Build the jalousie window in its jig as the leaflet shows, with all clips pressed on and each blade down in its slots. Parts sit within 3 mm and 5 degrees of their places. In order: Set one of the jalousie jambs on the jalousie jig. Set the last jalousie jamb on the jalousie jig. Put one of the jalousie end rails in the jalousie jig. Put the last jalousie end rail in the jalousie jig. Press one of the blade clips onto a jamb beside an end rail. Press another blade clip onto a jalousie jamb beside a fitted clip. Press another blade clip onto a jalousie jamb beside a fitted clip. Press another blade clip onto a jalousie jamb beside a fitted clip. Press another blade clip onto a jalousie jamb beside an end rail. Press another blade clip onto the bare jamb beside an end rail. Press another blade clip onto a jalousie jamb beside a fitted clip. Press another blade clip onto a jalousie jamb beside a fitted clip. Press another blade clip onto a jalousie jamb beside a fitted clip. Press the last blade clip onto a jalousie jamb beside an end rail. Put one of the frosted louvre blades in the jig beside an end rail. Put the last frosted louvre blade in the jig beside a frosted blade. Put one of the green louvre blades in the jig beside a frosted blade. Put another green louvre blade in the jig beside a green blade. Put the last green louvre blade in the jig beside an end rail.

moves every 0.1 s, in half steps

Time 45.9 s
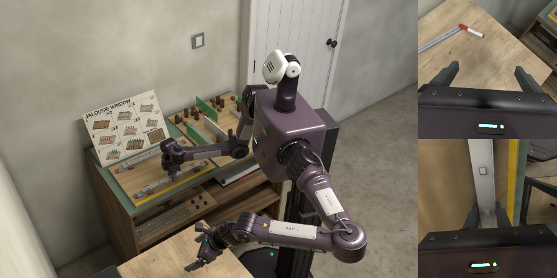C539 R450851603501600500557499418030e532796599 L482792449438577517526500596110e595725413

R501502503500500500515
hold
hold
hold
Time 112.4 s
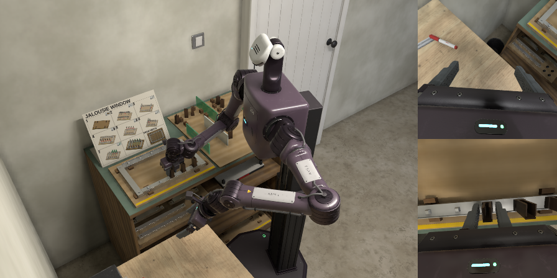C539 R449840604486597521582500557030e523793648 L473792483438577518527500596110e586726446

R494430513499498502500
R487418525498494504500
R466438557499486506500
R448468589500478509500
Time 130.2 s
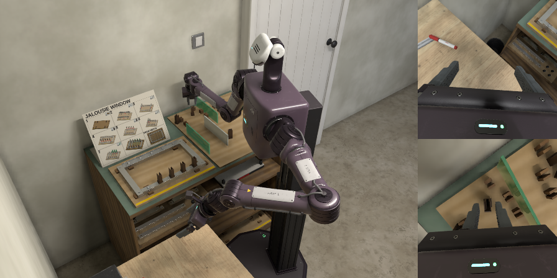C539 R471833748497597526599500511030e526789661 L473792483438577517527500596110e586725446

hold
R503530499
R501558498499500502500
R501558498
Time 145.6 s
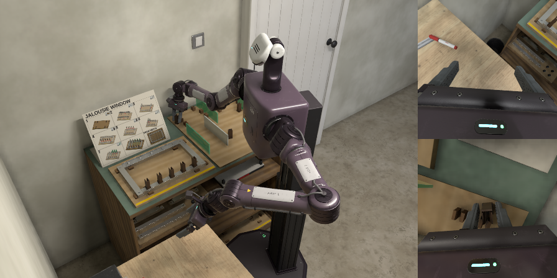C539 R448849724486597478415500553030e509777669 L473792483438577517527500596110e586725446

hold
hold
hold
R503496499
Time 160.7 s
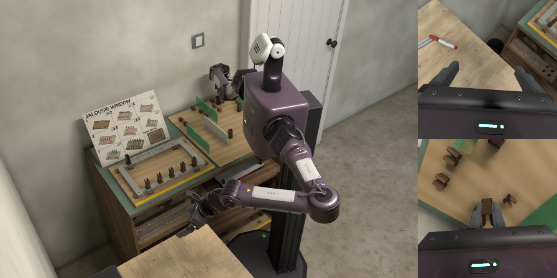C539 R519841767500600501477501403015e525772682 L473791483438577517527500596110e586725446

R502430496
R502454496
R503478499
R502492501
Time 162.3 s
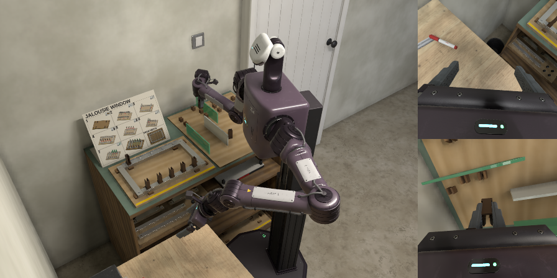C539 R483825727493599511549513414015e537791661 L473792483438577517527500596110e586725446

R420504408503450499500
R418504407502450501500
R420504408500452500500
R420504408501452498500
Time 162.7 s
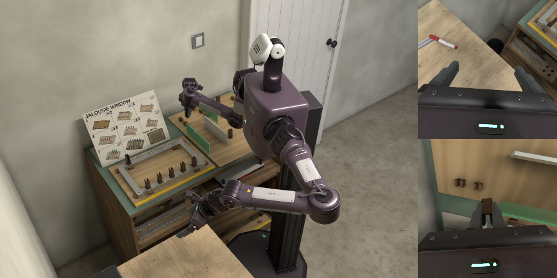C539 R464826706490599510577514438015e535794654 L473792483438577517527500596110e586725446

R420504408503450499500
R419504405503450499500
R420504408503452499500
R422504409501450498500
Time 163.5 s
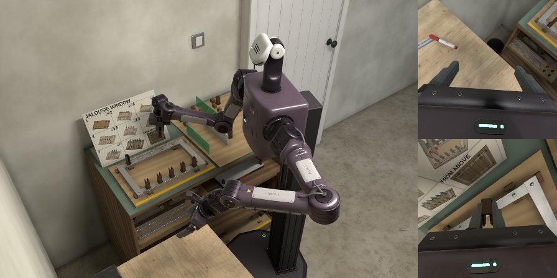C539 R430829667491599504599509505015e517793643 L473792483438577517527500596110e586725446

R423504407497450492500
R424504410499452493500
R429502414499454493500
R436502422499458493500
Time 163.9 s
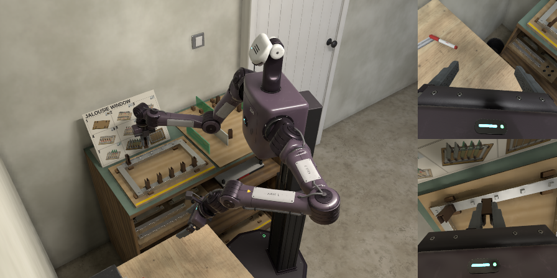C539 R411830645498600500589502545015e501786635 L473792483438577517527500596110e586726446

R452502440498468495500
R470500465499480497500
R489500486498490499500
hold
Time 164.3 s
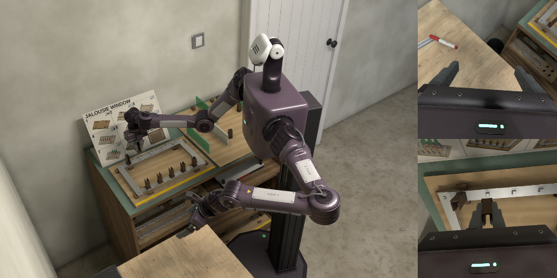C539 R405830637500600500582500557015e494781631 L473792483438577518527500596110e587726446

hold
hold
R502498501
hold
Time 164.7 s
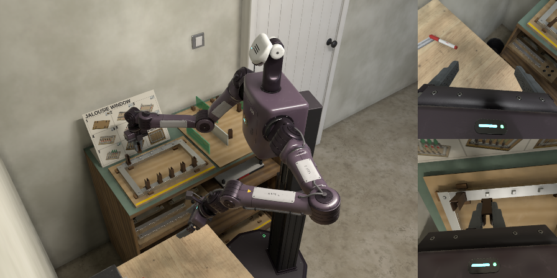C539 R405830637500600499582500557015e494781631 L473792483438577518527500596110e587726446

hold
R501498503
hold
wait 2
R502522505
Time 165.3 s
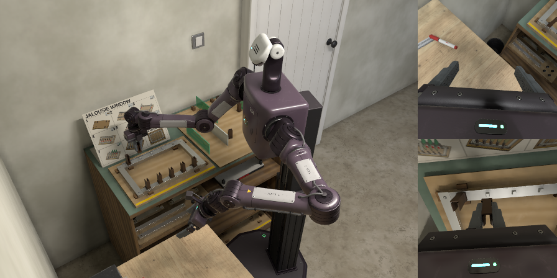C539 R404830637500600499582500557015e493781631 L473792483438577518527500596110e587726446

R501542507501500498500
R500542504
R500532504
R503524503
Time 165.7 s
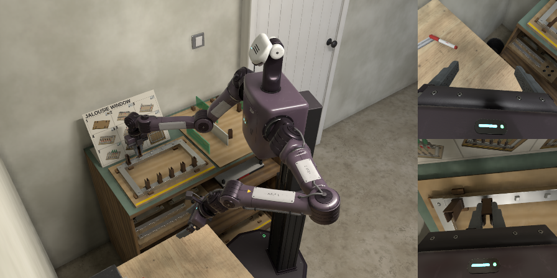C539 R404838638501600500582499557015e493780629 L473792483438577518527500596110e587726446

R504516502
R503514499
R502514501
R503514503
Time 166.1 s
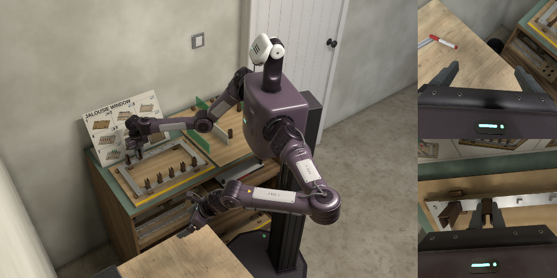C539 R404843638501600500582499557015e492780629 L473792483438577518527500596110e587726446

R501512503
R501512503
hold
hold
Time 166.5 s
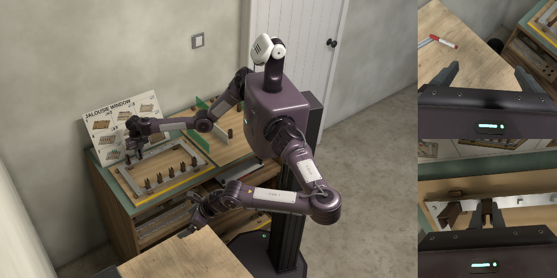C539 R404843638501600500582500557015e492779629 L474792483438576518527500596110e586725446

R501508503
R501504503
R501502503
R501500503
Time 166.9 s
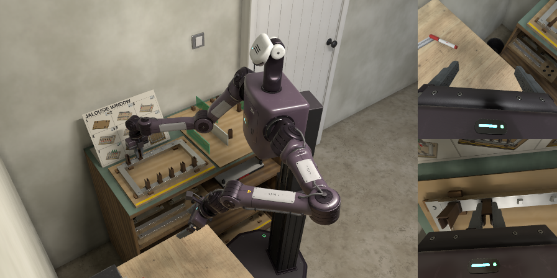C539 R404843638501600500582500557015e492780629 L473792483438577518527500596110e586725446

R501498503
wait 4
R501500503
R501504503500500500515
hold
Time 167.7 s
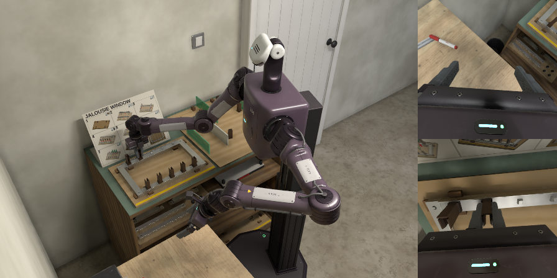C539 R404843638501600499582500557015e492780629 L473792483438576518527500596110e586726446

hold
hold
hold
hold
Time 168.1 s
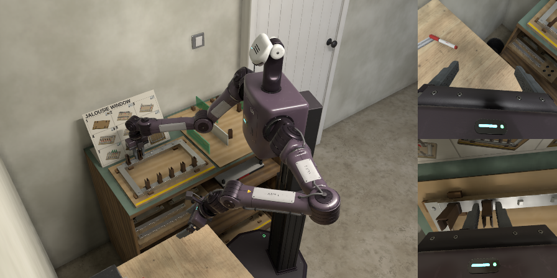C539 R404844638501600500582499557030e492780629 L473792483438577518527500596110e586726446

hold
hold
hold
hold
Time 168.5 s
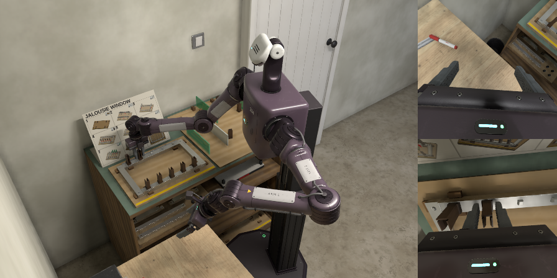C539 R404844638501600499582500557030e492780629 L473792483438577518527500596110e587726446

hold
R503500503
hold
R504498502
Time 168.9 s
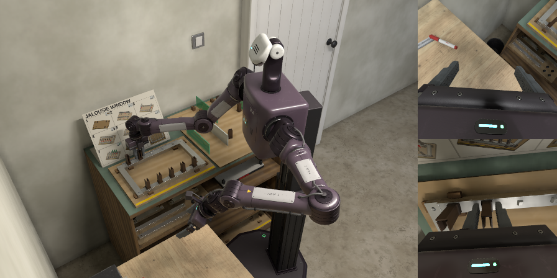C539 R404844639501600499582500557030e493780629 L473792483438577518527500596110e587726446

hold
hold
R504480502
R504456502
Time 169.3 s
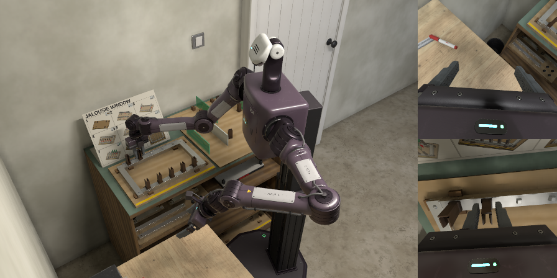C539 R404841638501600500582500557030e493780629 L473792483438577518527500596110e587726446

R502426505501500503500
R507410514502498505500
R521432546505486519500
R538464582510474537500
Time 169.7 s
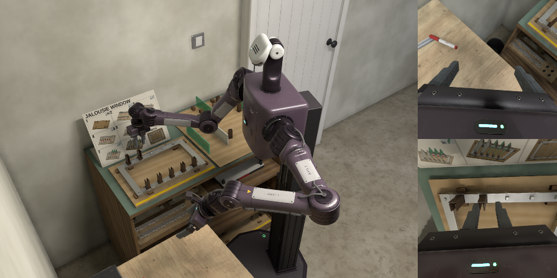C539 R407826645489599502577507563030e498784634 L473792483438577518527500596110e587726446

R549484602518470543500
R554494607524470541500
R560498607525472526500
R567500606525472509500
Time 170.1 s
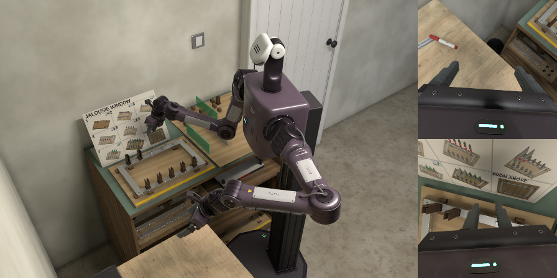C539 R420824668464592513558512581030e521795634 L474791483438576518527500596110e587726446

R571500601523472497500
R575502598524474491500
R580502596523474488500
R583500593521474487500
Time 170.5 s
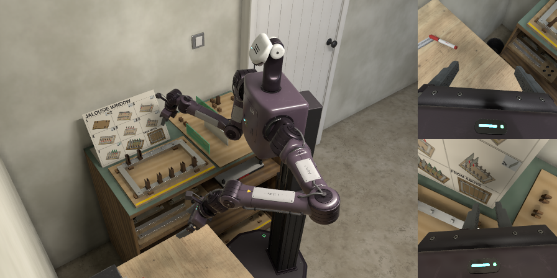C539 R437824690466592521540493592030e531797635 L473792483438577518527500596110e586725446

R586498588519474487500
R587498586519476487500
R589500585519474487500
R590500583518474484500
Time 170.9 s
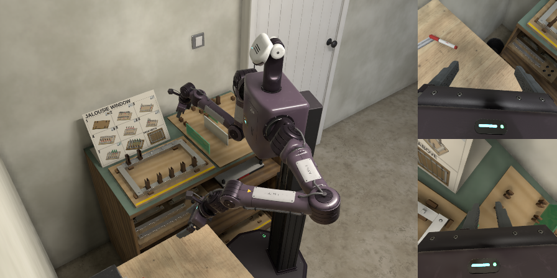C539 R456824708471591528519477595030e536798634 L473792483438577518527500596110e586725446

R594500580516474483500
R597500578516474483500
R599500574515474480500
R600500570513474480500
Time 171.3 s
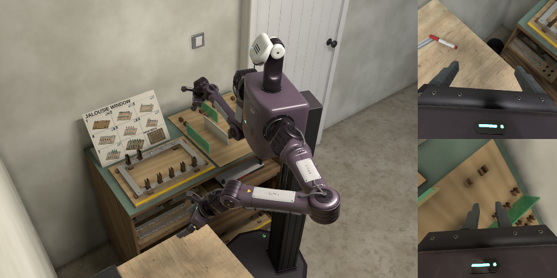C539 R475824723477591533498465594030e538798635 L473792483438577518527500596110e586725446

R603500569513474480500
R604498567513474480500
R607500565511474479500
R609502559508474477500
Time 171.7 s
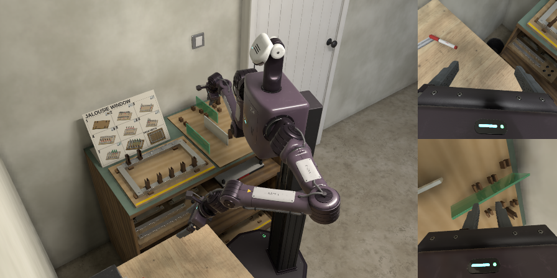C539 R501825739485591538470459586030e538798638 L473792483438577518527500596110e586725446

R611506555506474476500
R611508551502472475500
R611510545485472474500
R610512538467472477500
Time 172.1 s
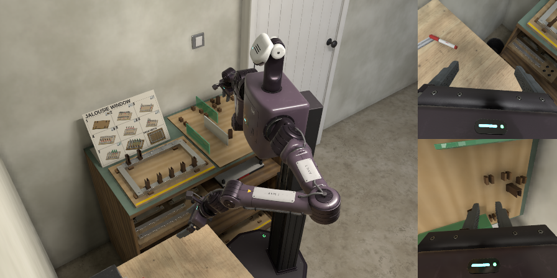C539 R523826749494594533447469579030e539796648 L473792483438577518527500596110e586725446

R601512529460472482500
R589510522460474487500
R566504514468482493500
R543500506480488496500
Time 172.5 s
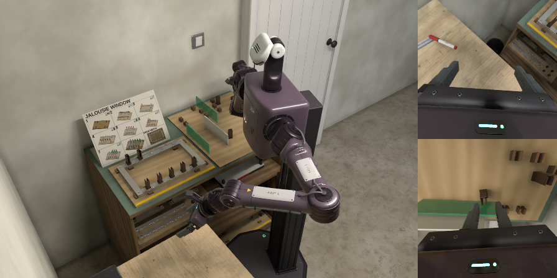C539 R543829754499600503430497571030e538787668 L473791484438577517527500596110e586725446

R522500501490494498500
R507498499
hold
hold
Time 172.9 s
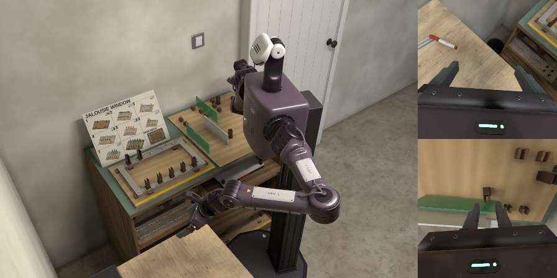C539 R544828754500600500429500570030e539785670 L473792483438577517527500596110e586725446

R503500499
hold
R503500499
R503500497
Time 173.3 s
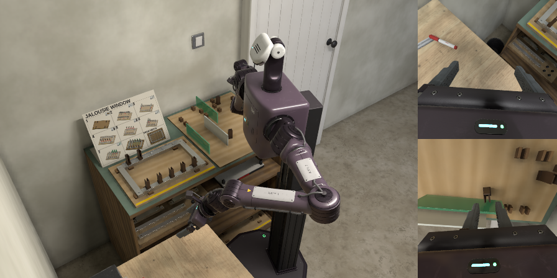C539 R544829754500600500429500570030e539786670 L473791483438577517527500596110e586725446

hold
hold
hold
R501530498
R501560498500498500500
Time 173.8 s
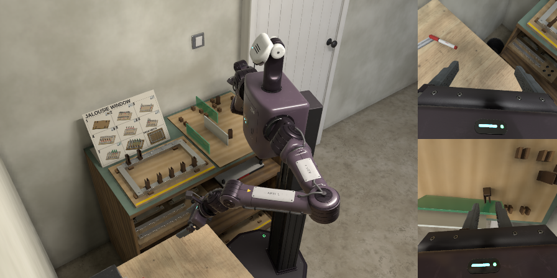C539 R544831754500600500429500570030e540786669 L473792483438577517527500596110e586725446

R501564498
R503554499
R503542499
R503532499
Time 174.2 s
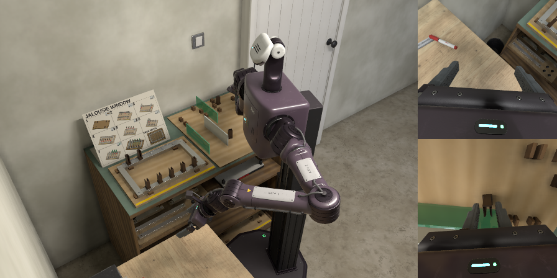C539 R544843754500600499428500570030e546787668 L473791483438577517527500596110e586725446

R503528499
R503524499
R502514501
hold
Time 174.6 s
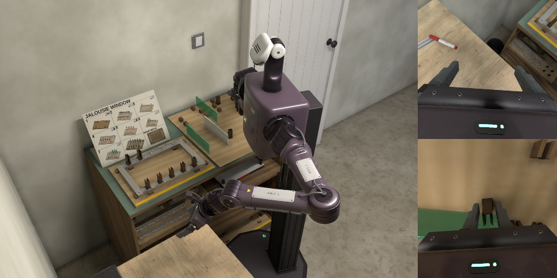C539 R544849754500600500428500570030e548787668 L473792483438577517527500596110e586725446

hold
R501496498500500500470
R501498498
hold
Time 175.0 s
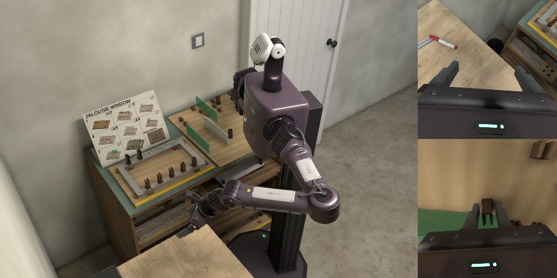C539 R544849754500600500428500570030e548787668 L473792483438577517527500596110e586725446

hold
hold
hold
R502496501
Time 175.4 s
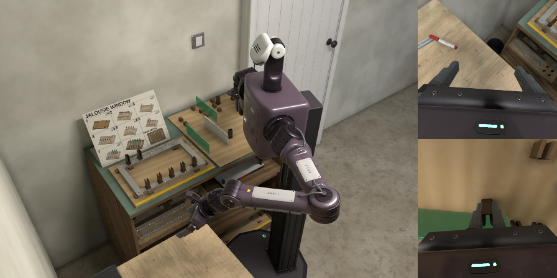C539 R544849754500600500428500570016e548787668 L473792483438577517527500596110e586725446

R502484501
R503468499
R503446499
R503428499
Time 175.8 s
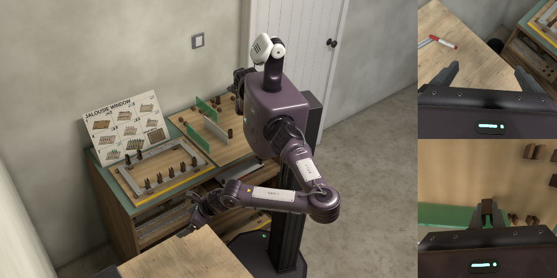C539 R544840754500600500428500570015e545787668 L473791483438577517527500596110e586725446

R503424499500500500500
R503428499
R503444499
R503466499
